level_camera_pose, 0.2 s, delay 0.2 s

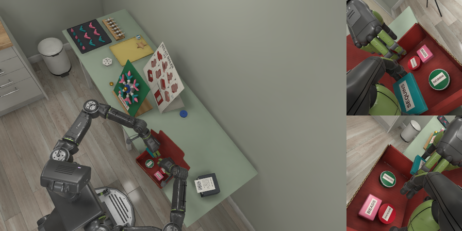R 93 1483 416, 3 100 3, -65 0 76, 60, tips 15 9 124, 24 85 125, 7 85 125, -10 40 66, -22 39 59. L 13 1479 532, 8 99 8, -68 0 73, 70, tips 15 -5 124, 24 -89 125, 6 -90 126, -10 -43 56, -22 -42 51. Base. Camera 2444, 9 88 47, 100 -10 0
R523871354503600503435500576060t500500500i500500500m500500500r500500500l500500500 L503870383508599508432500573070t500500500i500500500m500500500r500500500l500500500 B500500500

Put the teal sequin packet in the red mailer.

R523867344501600501447500585061m500501500 L510877377511599511431500572055t501486500i499507500m499507499l501501500
